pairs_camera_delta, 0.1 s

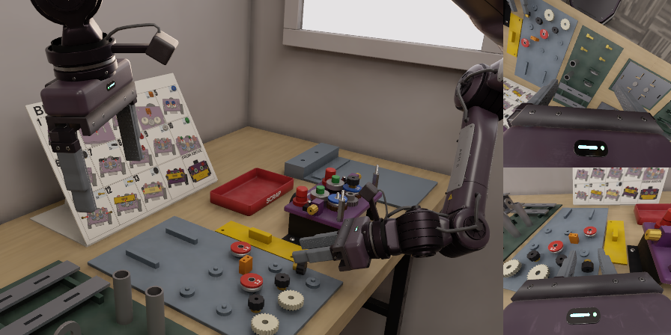R 95 150 944, -88 20 42, 34 -35 87, 41. L -162 7 596, 8 88 46, -23 46 -86, 110. Base. Camera 541, 3 -93 -38

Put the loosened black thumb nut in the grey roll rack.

R: position x=+0 y=+1 z=+0 rotation rx=+0.0 ry=-0.1 rz=-0.1 | L: position x=+0 y=+0 z=+0 | base forward=+0 left=+0 turn_left=+0.0
